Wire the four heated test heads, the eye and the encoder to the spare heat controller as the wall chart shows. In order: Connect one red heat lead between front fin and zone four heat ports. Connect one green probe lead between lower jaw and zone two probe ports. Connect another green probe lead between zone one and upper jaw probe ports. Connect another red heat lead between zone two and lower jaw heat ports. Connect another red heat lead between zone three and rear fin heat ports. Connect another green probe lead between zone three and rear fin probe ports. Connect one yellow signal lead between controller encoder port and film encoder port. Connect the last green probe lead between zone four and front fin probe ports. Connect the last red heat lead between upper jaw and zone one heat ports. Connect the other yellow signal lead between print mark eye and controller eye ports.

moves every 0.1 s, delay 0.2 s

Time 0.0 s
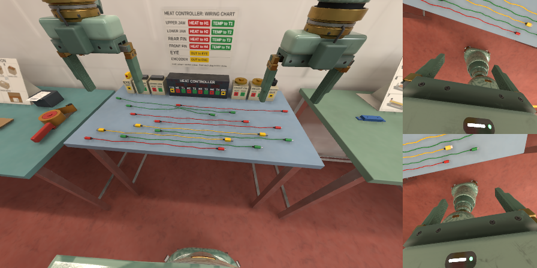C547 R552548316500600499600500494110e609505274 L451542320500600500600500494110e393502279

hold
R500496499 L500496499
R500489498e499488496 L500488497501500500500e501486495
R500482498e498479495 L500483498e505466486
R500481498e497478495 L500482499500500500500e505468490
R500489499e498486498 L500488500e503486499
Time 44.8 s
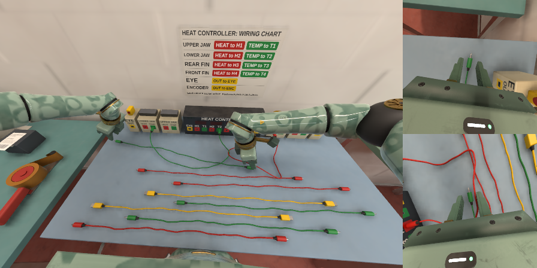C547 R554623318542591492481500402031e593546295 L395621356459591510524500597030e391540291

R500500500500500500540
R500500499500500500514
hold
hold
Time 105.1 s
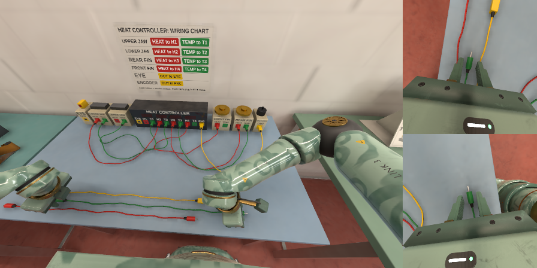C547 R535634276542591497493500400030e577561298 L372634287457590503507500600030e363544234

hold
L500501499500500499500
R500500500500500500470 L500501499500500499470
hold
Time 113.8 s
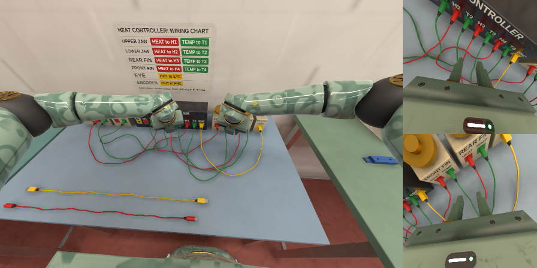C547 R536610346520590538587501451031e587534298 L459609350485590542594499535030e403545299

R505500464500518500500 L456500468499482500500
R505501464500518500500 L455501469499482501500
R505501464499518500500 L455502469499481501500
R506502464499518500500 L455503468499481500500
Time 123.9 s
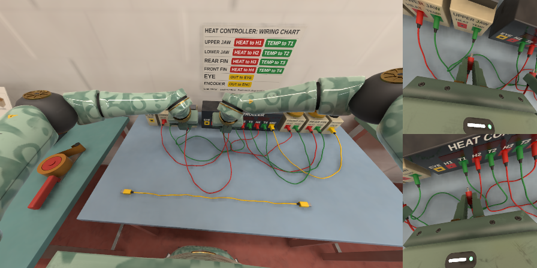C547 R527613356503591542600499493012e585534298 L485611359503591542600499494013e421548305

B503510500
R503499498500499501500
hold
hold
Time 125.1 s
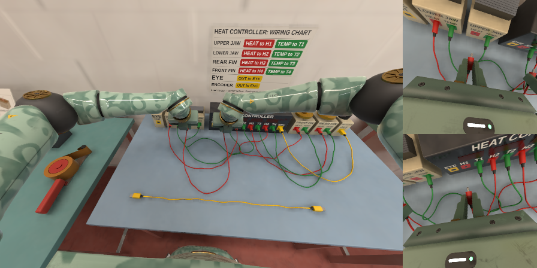C547 R527613356502591542600500494012e583534299 L484611360503591542600500494013e419548306

R502519517 L503520516
R502523517 L502524516
R502522512 L501523512
R501518507 L501518507
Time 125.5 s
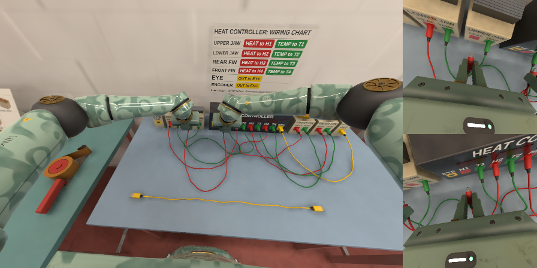C547 R528622363503591542600500494012e579540300 L486620367503591542600500494013e424553306

R500510503 L500510503
R500503501
hold
hold
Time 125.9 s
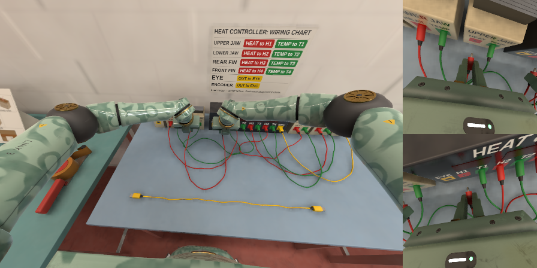C547 R528626365503591542600500494012e577544300 L486624368503591542600499494013e426556306

hold
hold
R499499499
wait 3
R500502507499501500500 L501502507
R499504514 L502505513501501500500
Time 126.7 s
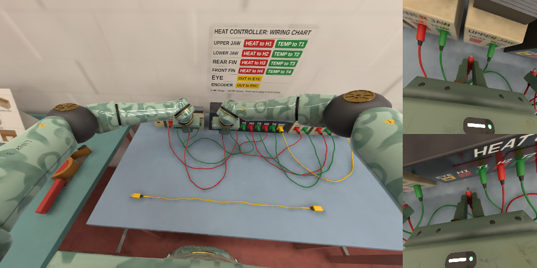C547 R528626364502591542600500494012e577544300 L486624368503591542600499494013e425556306

R499503515 L501504514
R501500512500500500500 L501501511
R501499509 L501499509
R501499508501500500500 L501499508501500500500
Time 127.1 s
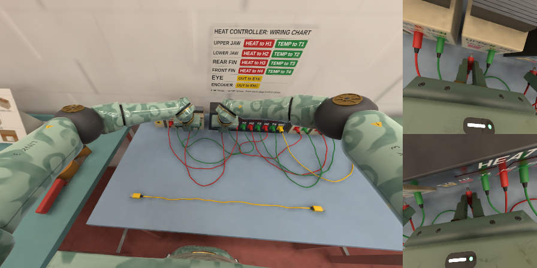C547 R528627370503591541600500493012e573547301 L486625374504590543600499493013e429557306

R500499508 L500499508
R500499509502500500500 L500501509501500500500
R500499511 L500501511
R501499513 L500501512502500500500
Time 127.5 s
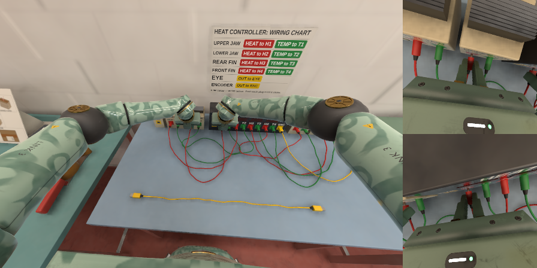C547 R528627373503591541600500493012e570549302 L487625377504590543600499493013e432558307

hold
R500499508
R500499503 L499501502501500500500
R499499498501500500500 L499501497500500500500
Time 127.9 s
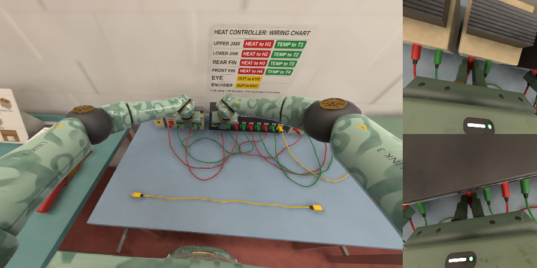C547 R528627375503591541600500493012e569549302 L487625379504590544600499493013e433558308

R499499497500500500500 L499501496
hold
hold
R500499498500500500511 L499501497499499501511
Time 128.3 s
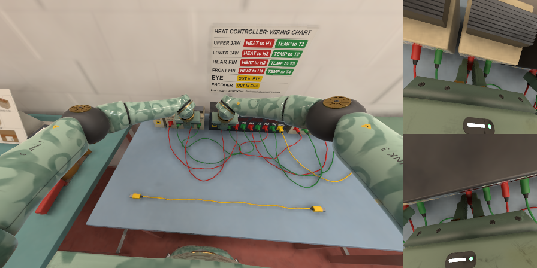C547 R528627373503591541600500493012e570548301 L487625377504590544600499492013e432557306

hold
hold
hold
R500498500 L500497499
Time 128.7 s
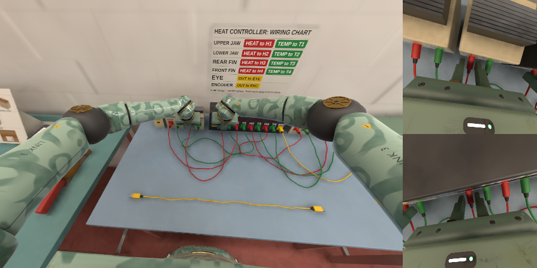C547 R528627373503591541600500493023e571548301 L486625377503590544600500493024e432557307

R500490499 L500490499
R500482496 L500482497
R506476486500502500500 L497475488500497499500
R513473475500506500507 L492473479500493499507
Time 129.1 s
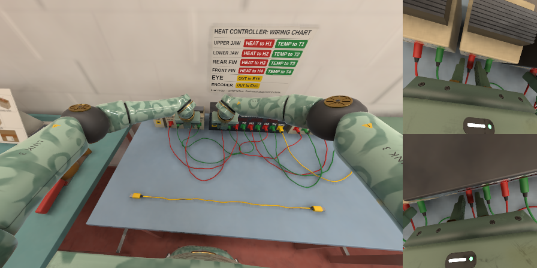C547 R528623373503591541600500493023e572545301 L486621376503590544600500493024e431555307

R521477467500512500500 L487477471500488500500e478486498
R527484463499516500500 L484483467499484500500
R531490461499519500500 L482489465499481500500
R532493460499520500500 L481493465499480500500
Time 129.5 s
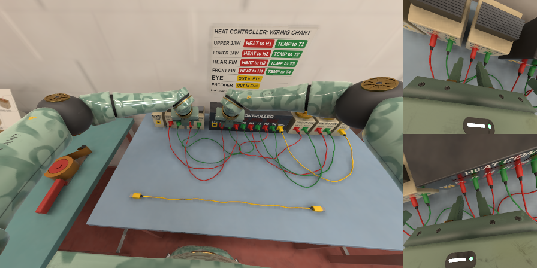C547 R536614361509591541598500478030e584535298 L481612365497590544600499510031e422549306

R533495460499520500500 L481495464499481500500
R533497460499519500500 L481497463499481500500e489486497
R534499460499519499500 L480499463499481500500e490486497
R534501460500520499500 L480500463499481500500e491487497
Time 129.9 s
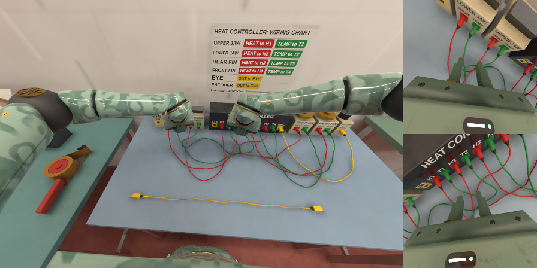C547 R550611344520591537587501451030e596529293 L473610350485590541593499537031e415544305

R533501460500520500500 L480502463499481500500e492489497
R533502460499520500500 L480503463499480500500
R534503460499520499500e526503482 L480504462499480500500
R534504460499520499500e525505481 L480505462498481500500e494494497
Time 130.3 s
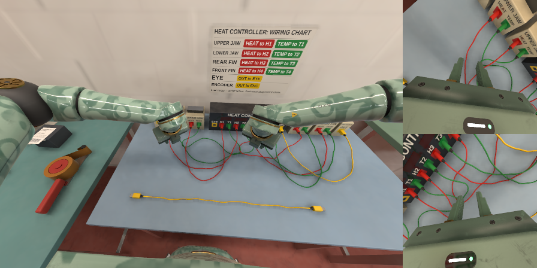C547 R564611327529591530570501429030e607527286 L464610335475590535579498561031e411539303

R533505460499519500500 L480505463498481500500e494494497
R533506459500519500500 L480506463499480501500
R533507459500520499500 L480507462499480501500
R533507460499520499500 L480508463499481500500
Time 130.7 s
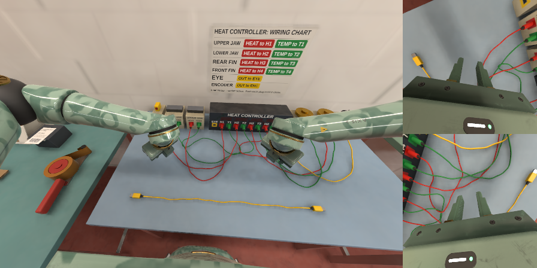C547 R576612312536591521551501414030e618529276 L457612321467590527561499579031e407538301

R532509460499520499500 L481509463499481500500
R532510460499520499500 L481511463499480500500
R532511461500519500500 L481512464499480500500
R530513462500518500500 L482513465499481500500e488511492
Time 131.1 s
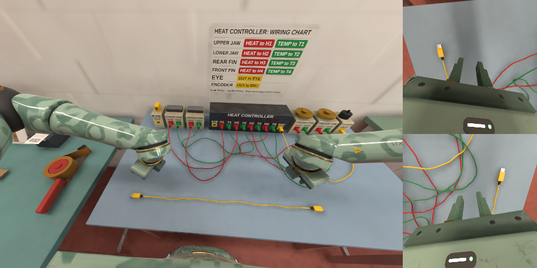C547 R590616296541591510524500403030e628533264 L449615305461590516537499593031e402543299

R524513468500516500500e516517466 L486513471499485500500e491510493
R518512476499513499500e512518472 L490512479499488500500e493510494
R511507486499507499500e506511484 L494507488499493500500
hold
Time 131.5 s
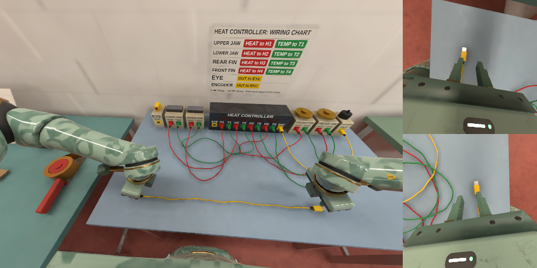C547 R601621281542591500499500400030e635540249 L442621292458591506512500599031e397548296

hold
R499500500500500500500
hold
R500502500 L499502500
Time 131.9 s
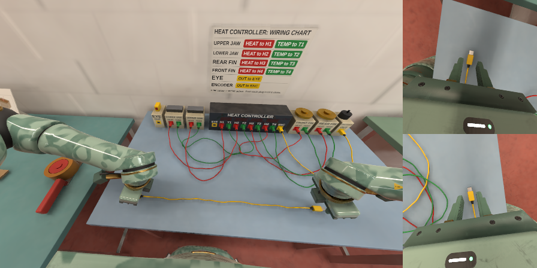C547 R603623279542591498495500400030e636540248 L441622290458591503508500600031e397548295

R500513500500501500500 L495512501500499500500
R499525501500502500500 L492522502
R498526501 L494524502
R499521500 L498520501
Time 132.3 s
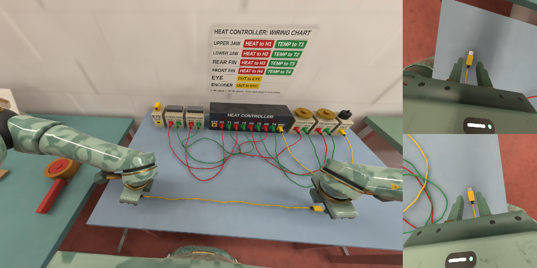C547 R603628279543590497493500400030e635543251 L439627290458591503507500600031e396551294

R500512499 L500512499
R500505500 L500506499501500500500
R500501500
hold
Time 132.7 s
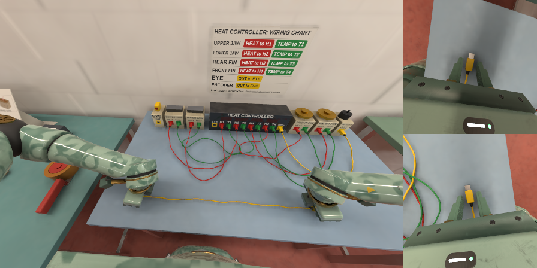C547 R603634279543590497493500400030e633545254 L439633291458591503507500600031e396555294

hold
R500500500500500500470 L500499500500500500470
hold
hold
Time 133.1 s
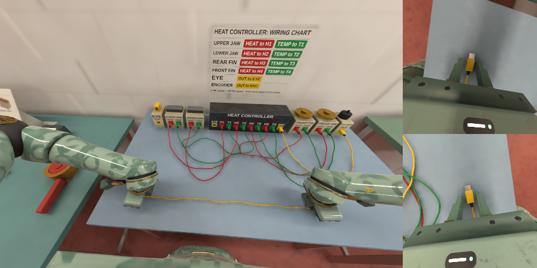C547 R603635279542590497493500400015e634545254 L439634291458591503507500600015e396555294

hold
R499497500 L500498500
R495486503500498500500 L500488502500503500500
R490475508500495500500 L500477506500506500500
R483471517500490500500 L500473513500511500500
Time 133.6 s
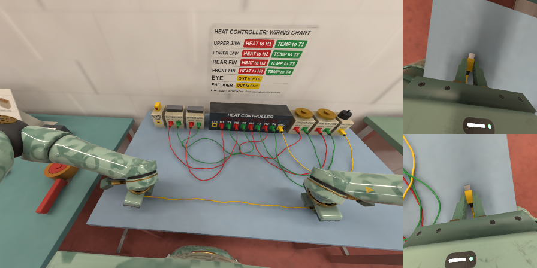C547 R602634279542591497493500400015e634544254 L439633291458591504508500600015e396553294

R475473524500485500500 L500474520500516500500
R470478530500482499500 L500478526500518501500
R468482532500482500500 L500482529501518501500
R466486533500482500500 L499484531501517500500
